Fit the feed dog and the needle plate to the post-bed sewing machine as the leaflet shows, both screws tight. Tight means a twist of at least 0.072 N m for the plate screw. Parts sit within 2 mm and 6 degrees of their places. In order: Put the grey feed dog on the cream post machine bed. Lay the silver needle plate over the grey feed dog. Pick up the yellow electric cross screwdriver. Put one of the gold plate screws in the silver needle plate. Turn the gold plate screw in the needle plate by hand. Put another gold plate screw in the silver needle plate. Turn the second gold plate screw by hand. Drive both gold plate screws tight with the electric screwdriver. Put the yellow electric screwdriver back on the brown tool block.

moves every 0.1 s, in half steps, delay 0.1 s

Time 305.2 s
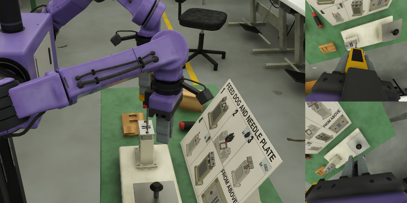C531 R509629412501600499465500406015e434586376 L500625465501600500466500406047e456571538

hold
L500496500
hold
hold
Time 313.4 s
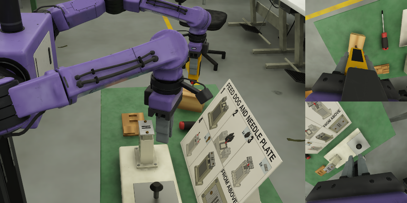C531 R509629412501600499465500406015e434586376 L547664572501600500468500405047e465598593

L498512502
L498508502
L498506500
L498504500
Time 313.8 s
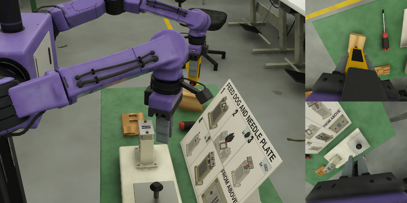C531 R509629412501600499465500406015e434586376 L547667572501600499468500405047e465599593

L498504500
L500504500
hold
L498502500
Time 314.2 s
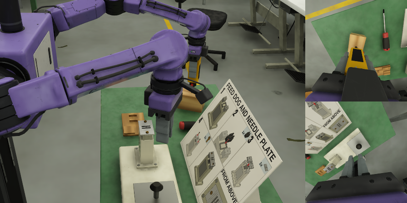C531 R509629412501600499465500406015e434586376 L547668572501600499468500405047e466600593

hold
L498500498
L498500498
hold
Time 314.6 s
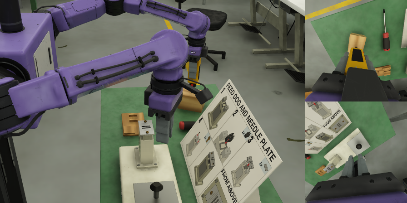C531 R509629412501600499465500406015e434586376 L547668572501600499468500405047e466600593

hold
L500500500
L500500500
hold
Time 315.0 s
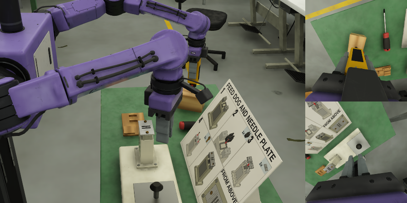C531 R509629412501600499465500406015e434586376 L547669572501600500468500405047e466600593

L500500500
L500500498
L500502498
hold
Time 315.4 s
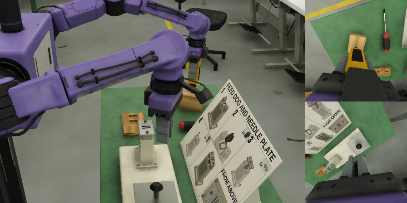C531 R509629412501600499465500406015e434586376 L547669572501600499468500405047e466600593

L498502500
hold
hold
L498504500
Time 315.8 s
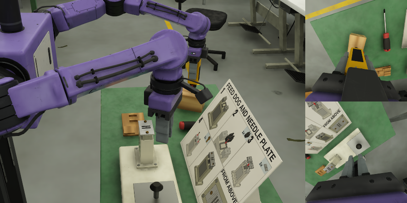C531 R509629412501600499465500406015e434586376 L547669572501600499468500405047e466600593

L500498500
hold
hold
hold
hold
